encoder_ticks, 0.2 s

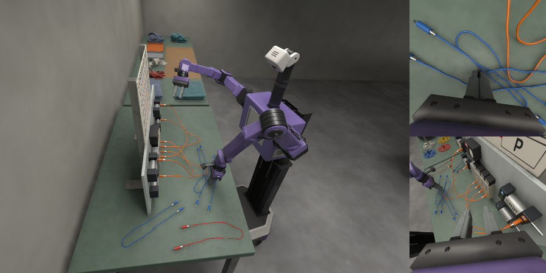R joints 123 90 79 103 101 89 -68, 490 -356 301, 40 63 -67, 85 -53 0, 28. L joints 139 8 25 127 -78 -25 -94, 421 119 19, 23 -6 -97, -24 -97 0, 6. Torso joints 743. Base. Camera 771 780 954, -31 -71 -64, -94 33 8
3444,3070,2944,3224,3199,3057,1279,28,3634,2140,2329,3492,1155,1768,977,6,743,0,0,2048

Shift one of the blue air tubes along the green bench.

3449,3090,2947,3301,3119,3016,1436,28,3649,2155,2338,3500,1184,1752,955,28,743,0,0,2048
